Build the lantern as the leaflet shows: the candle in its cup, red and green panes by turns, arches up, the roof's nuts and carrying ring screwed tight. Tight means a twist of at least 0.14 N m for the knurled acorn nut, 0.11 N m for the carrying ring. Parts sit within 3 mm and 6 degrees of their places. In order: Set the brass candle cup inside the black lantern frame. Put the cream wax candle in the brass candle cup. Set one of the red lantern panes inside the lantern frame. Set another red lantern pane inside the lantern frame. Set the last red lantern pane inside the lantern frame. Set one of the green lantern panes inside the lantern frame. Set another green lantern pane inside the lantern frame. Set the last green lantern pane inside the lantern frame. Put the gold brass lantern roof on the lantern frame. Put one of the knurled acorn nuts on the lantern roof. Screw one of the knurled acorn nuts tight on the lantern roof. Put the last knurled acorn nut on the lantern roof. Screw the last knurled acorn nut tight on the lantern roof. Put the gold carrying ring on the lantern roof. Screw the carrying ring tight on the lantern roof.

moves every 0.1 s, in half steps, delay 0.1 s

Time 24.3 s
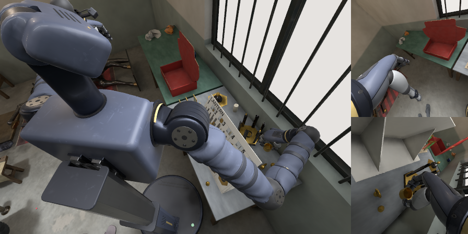C552 R588707350512599502425508566031t515522624i523569626m506567625r491540558l479540553e547647283 L399598443500600500482500402096t515512623i521394624m504394625r487393622l472396602e339606403

R502392501i499490497m500492497r499501499l500501499e518470484
R504394498l500501499e526458483
R503396500e529448479
R500396500r500501499e526454487
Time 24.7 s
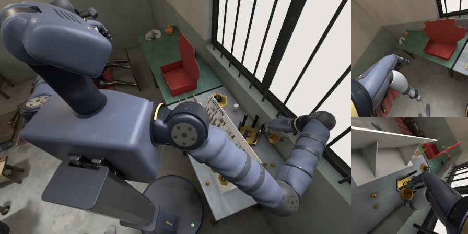C552 R588682350511599502425507566030t515522624i524569625m506567625r490541557l478542551e551639278 L399598443500600500482500402096t515512623i521394624m504394625r487393622l472396602e339606403

R491396498e517470495
R480394497e514464488
R462400496e510462480
R444412494e504464472
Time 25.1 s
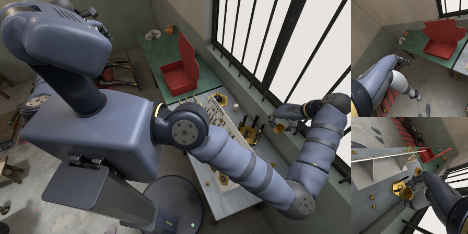C552 R586662349511599502425507566030t515522624i524568625m506567625r490542556l478542551e556630275 L399598443500600500482500402096t515512623i521394624m504394625r487393622l472396602e339606403

R429430490e495474468
R417448488e485490470
R422466489e480506477
R439482490e482504481
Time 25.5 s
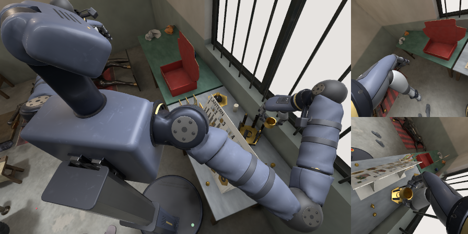C552 R569645347512599502425508566030t515522624i524568625m506567625r490542556l478542551e555625269 L399598443500600500482500402096t515512623i521394624m504394625r487393622l472396602e339606403

R464494494e490496484
R484498498e496494489
hold
hold
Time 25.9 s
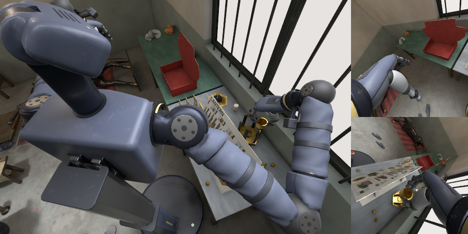C552 R562644346511599502425507566030t515522624i524568625m506567625r490542556l478542551e552625265 L398598443500600500482500402096t515512623i521394624m504394625r487393622l472396602e339606403

hold
R502498501
R505494504
R510488510e513480503
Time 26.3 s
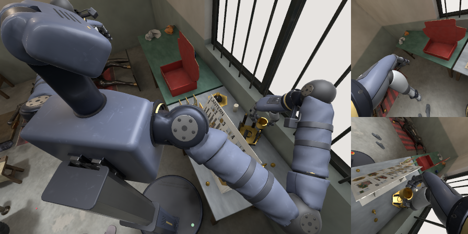C552 R563644346511599502425507566030t515522624i524568625m506567625r490542556l478542551e552625266 L399598443500600500482500402096t515512623i521394624m504394625r487393622l472396602e339606403

R515480517e522462505
R518474529e533448513
R516470541500498500500e540438521
R511468557500496500500e544432532
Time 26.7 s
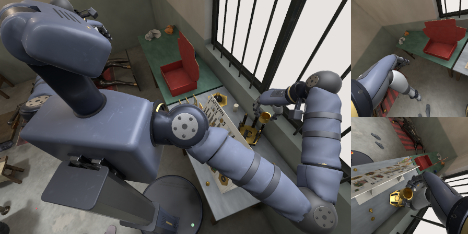C552 R566639351511599502425507566030t515522624i524568625m506567625r490542556l478542551e557618267 L399598443500600500482500402096t515512623i521394624m504394625r487393622l472396602e339606403

R503470571500492500500e547426547
R488476583501490498500e545424556
R474486591501488498500e542432569
R457496596500484500500e541440583
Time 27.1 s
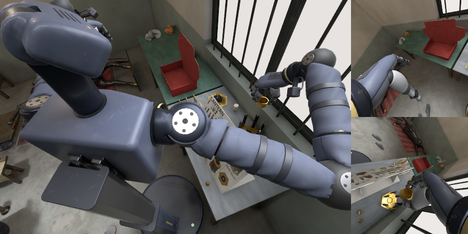C552 R565634367511599502421507561030t515522624i524568625m506567625r490542556l478542551e567602277 L399598443500600500482500402096t515512623i521394624m504394625r487393622l472396602e339606403

R443506598500482500500e534458593
R428516598502482501500e526474597
R416522594503484500500e520484600
R405532585501484498500e512498601 Le501500498
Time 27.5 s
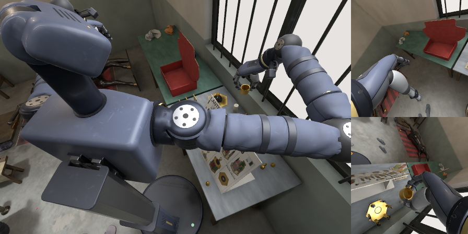C552 R552636388510599503414507550030t515522624i524568625m506567625r490542556l478542551e574593296 L399598443500600500482500402096t515512623i521394624m504394625r487393622l472396602e339606403

R399536573501484498500e506514599 Le500502500
R400536559502486501500e499524586
R410530546502488501500e495526575
R423524533503492500500e493522561
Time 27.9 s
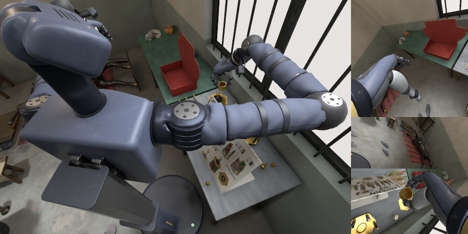C552 R531643403510599504409507540030t515522624i524568625m506567625r490542556l478542551e576594318 L398598443500600500482500402096t515512623i521394624m504394625r487393622l472396602e339606403

R439518523503494500500e493522545
R458512515
R475508506500498500500
R490502503500498500500
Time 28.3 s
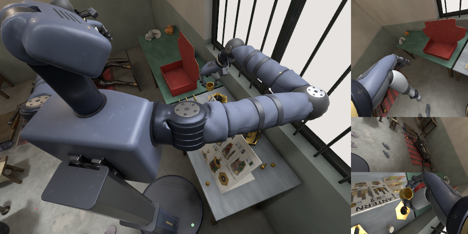C552 R520647408510599506407507537030t515522624i524568625m506567625r490542556l478542551e574599328 L398598443500600500482500402096t515512623i521394624m504394625r487393622l472396602e339606403

hold
hold
hold
B504500497
